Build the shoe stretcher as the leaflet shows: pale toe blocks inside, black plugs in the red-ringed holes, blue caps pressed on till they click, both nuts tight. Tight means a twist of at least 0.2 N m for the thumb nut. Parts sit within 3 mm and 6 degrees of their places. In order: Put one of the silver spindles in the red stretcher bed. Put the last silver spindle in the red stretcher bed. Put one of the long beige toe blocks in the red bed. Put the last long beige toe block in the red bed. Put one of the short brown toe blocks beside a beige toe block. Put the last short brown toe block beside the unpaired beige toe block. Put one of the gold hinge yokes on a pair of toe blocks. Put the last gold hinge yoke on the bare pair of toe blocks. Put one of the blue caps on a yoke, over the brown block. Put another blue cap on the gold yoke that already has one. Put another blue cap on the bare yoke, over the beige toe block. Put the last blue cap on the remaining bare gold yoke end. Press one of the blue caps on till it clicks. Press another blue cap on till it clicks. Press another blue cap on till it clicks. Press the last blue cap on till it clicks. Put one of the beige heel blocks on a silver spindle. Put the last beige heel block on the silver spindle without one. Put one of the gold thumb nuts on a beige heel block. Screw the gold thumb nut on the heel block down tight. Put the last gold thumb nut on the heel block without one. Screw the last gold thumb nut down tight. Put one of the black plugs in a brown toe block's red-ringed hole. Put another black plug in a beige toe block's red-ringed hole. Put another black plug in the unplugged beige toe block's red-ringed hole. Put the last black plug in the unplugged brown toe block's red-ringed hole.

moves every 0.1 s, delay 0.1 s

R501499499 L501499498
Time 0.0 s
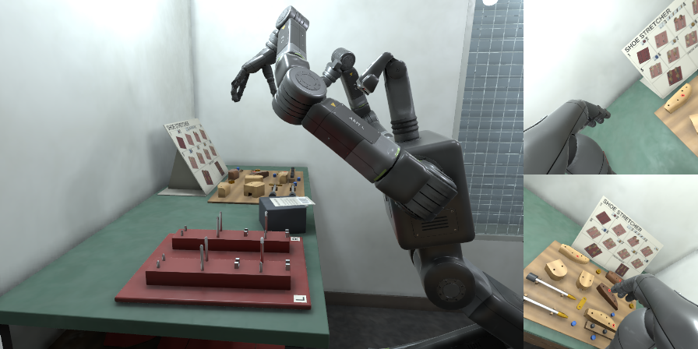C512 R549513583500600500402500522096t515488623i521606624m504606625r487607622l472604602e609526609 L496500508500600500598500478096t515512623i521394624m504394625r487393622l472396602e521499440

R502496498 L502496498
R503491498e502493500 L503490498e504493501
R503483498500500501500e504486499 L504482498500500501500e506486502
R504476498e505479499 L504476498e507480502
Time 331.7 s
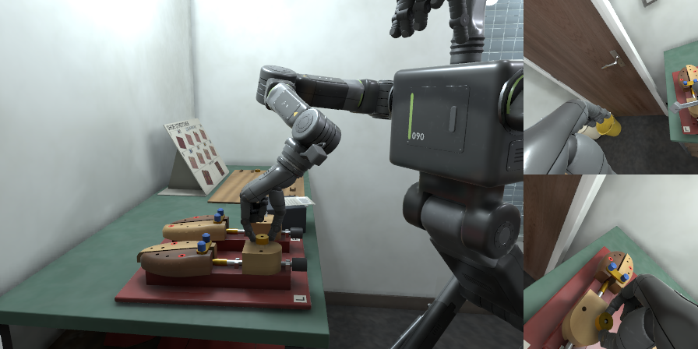C512 R501564405500600499400500505010t513528624i516562626m507543570r490540562l479539556e510492481 L555479365500600500588500548096t515512623i521394624m504394625r487393622l472396602e624466325

R501499500501557500500t505517495m500500497r500500497l500501498e516514457
R501499500500558500500e516524462
R500498500500558500500t506516496m500500497r500501497l500500498
R500499500500558499500e519519466
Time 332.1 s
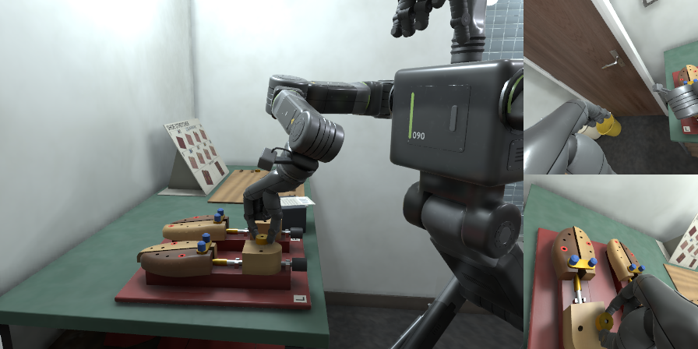C512 R502564405500600499432501573010t513529624i516563626m507544567r490540559l479540554e516499465 L556479365500600500588500548096t515512623i521394624m504394625r487393622l472396602e624466325

R499499500500555500500t506516495m500500497r500501498l500501498e520502468
R499498500500542500500e516495476
R499498500500529500500
R498498501500520500500t506516495m500501499r499501499l500501499e508498489
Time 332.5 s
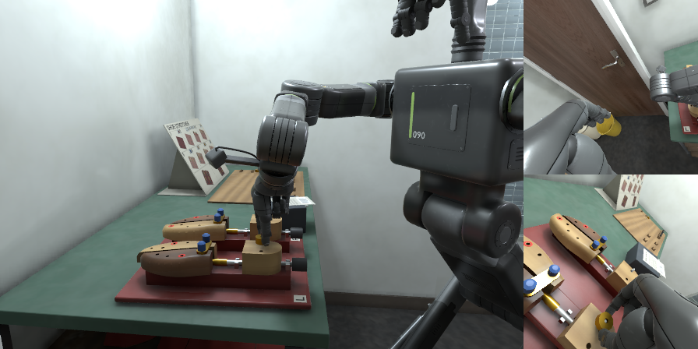C512 R502564404500600500491500600010t513529624i515563626m507544564r490541557l478541552e523502453 L556479365500600500588500548096t515512623i521394624m504394625r487393622l472396602e624466325

R498498501499518500500e507495491
R499499501499517500500e509486488
R499499502500517500500r500502499e514480483
R498498502500514500500e514482485
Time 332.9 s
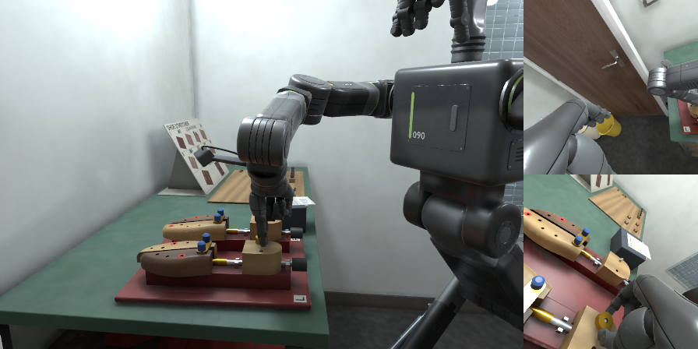C512 R502564404501600500515500599010t515528624i515563626m507545563r490542556l478542551e526500449 L556479365500600500588500548096t515512623i521394624m504394625r487393622l472396602e624466325

R497498501499509501500
hold
R497498502
hold
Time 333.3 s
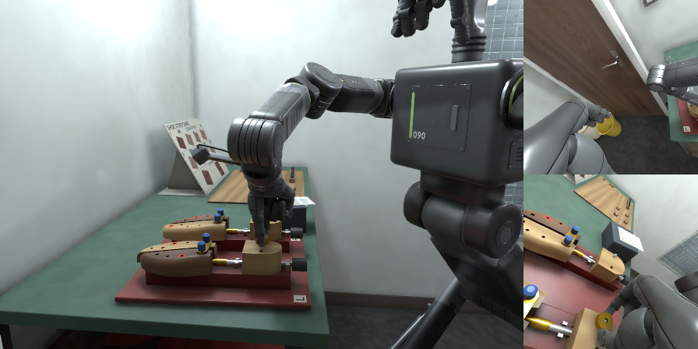C512 R502564404500600500525500597010t515528624i515563626m507545563r490543556l478542551e529496445 L556479365500600500588500548096t515512623i521394624m504394625r487393622l472396602e624466325

R500499501500500500500
hold
hold
hold
R501499501500500500500
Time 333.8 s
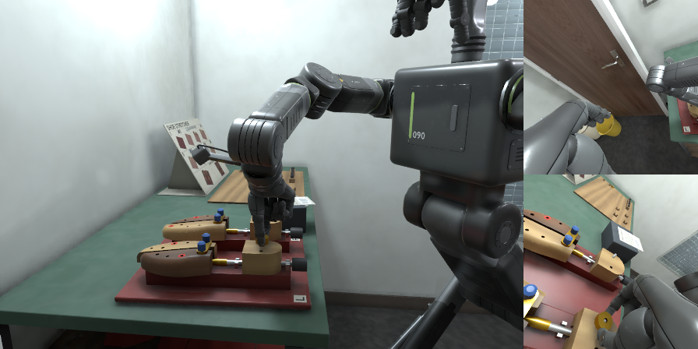C512 R502564404500600500525499597010t516528624i516563626m507545563r490543556l478542551e529496445 L555479365500600500588500548096t515512623i521394624m504394625r487393622l472396602e624466325

hold
hold
R500499502
Rt503515496i502485495
R499498502499500500500t501507498i501493498
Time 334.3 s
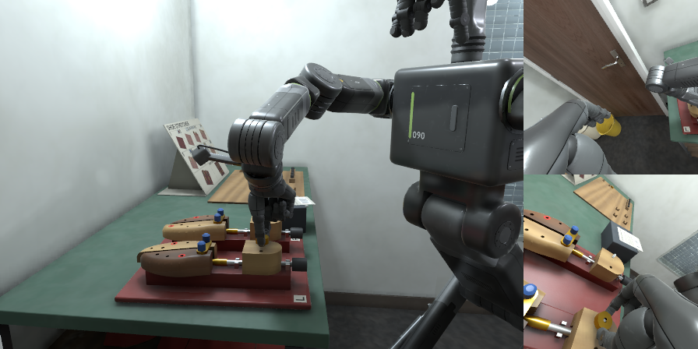C512 R502564404500600501525499597010t516528624i516562626m507545563r490543556l478542551e529496445 L555479365500600500588500548096t515512623i521394624m504394625r487393622l472396602e624466325

R497498502t499500500i500501500
R496498502t500499500
Rt501499500i500501500
R499500502499487500500t501498500i500501500
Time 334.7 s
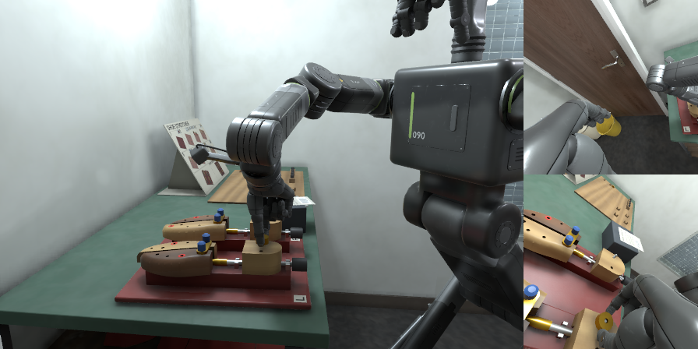C512 R502564404501600500525500597013t515527624i515565626m507545563r490543556l478542551e529496445 L556479365500600500588500548096t515512623i521394624m504394625r487393622l472396602e624466325

R500500502499465500500t501497500i500502500e488488516
R501499502500448500500t500494500i500507499m500498503r500499502l500500502e480493526
R502498501500442500500t499495500i500506499m500499507r500498506l501498505e476502533
R501499501499441500500t499498500m500498507r500498504l501497505e475508536
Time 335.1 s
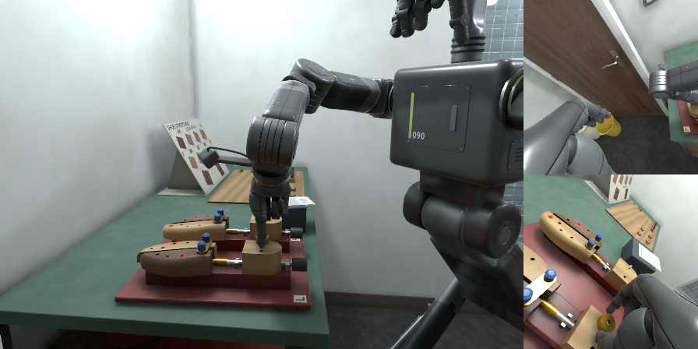C512 R501565405501600500486500599017t516523624i515568626m507544564r490543556l478542551e525493451 L555479365500600501588500548096t515512623i521394624m504394625r487393622l472396602e624466325

R500499501499441501500t499501500i500501500m500500506r500498506l501498505e477506537
R500499501499442501500m499501505r500499505l500500503
R501498500499442501500l500500503
R501498501499441501500
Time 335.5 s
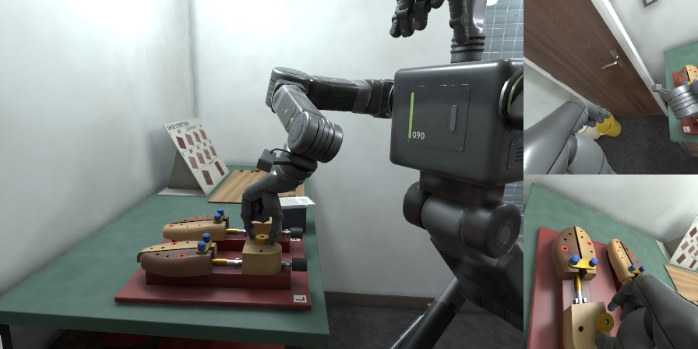C512 R501565405501600500419501558020t515522624i515572625m507543572r490540563l479539557e516495465 L555479365500600500588500548096t515512623i521394624m504394625r487393622l472396602e624466325

R501499501500441500500m500500501r500500501
R500500502500441500500r500500501
R500499502500442500500e491494549
R500499502499442500500
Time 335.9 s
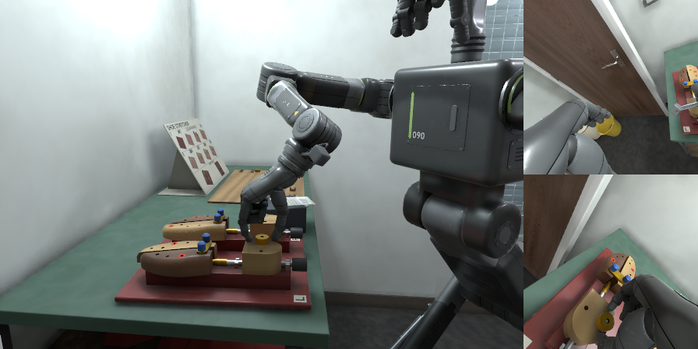C512 R501564404500600500402500482020t515522624i515572625m506543574r490540566l478539559e510491483 L556479365500600500588500548096t515512623i521394624m504394625r487393622l472396602e624466325

R501499501499443500500e497495540
R500500502499455500500
R499498501498477500500
hold
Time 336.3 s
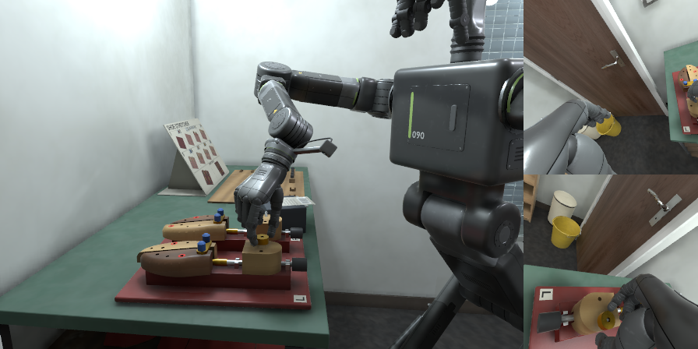C512 R502564405500600500440500420020t515522624i515572625m506543574r490540566l478539559e508489498 L555479365500600500588500548096t515512623i521394624m504394625r487393622l472396602e625466325

hold
hold
R500500501500502500500t500504500i500496500
R500500502501504500500
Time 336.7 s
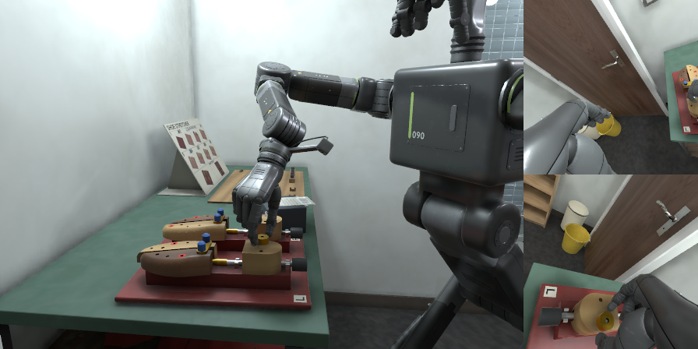C512 R501564404500600499445499416020t515522624i515572625m506543574r490540566l478539559e508489500 L555479365500600500588500548096t515512623i521394624m504394625r487393622l472396602e625466325

R501499501501505500500t500504500i500496500
R501498501500505500500t500503500i500496500
R501499501500505500500t500503500i500496500
R500500501500508500500t500503500i500495500
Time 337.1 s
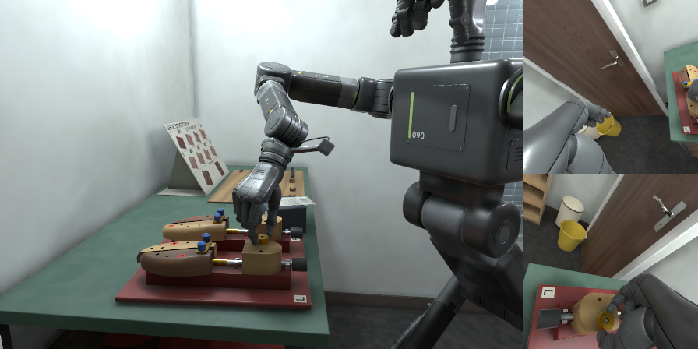C512 R501564404500600500440500420014t515527624i515568625m506543574r490540566l478539559e508489499 L555479365500600500588500548096t515512623i521394624m504394625r487393622l472396602e624466325

R500499501500525500500t500503500i499500500
R501499501500543499500t500502500i500497499e502502470
R501499501500554500500t501508498i501491497m500500498r500500498l501500499
R500499500500556501500t501514496i502484495m500500497r500500497l501500497e507503453
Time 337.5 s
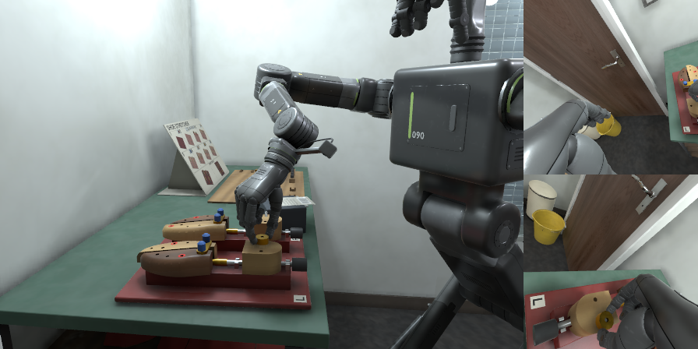C512 R501564405501600500418501442012t515528624i515566626m506543574r490540566l478539559e508490494 L555479365500600500588500548096t515512623i521394624m504394625r487393622l472396602e625466325

R501499500500557501500t502515495m500500497
R501498501500558500500t502516495i502485496m500500497r500500497e512510451
R500498501501558500500t504516495i502486496m500500497r500500497l500500498
R500498501501557500500m500500497l500500498
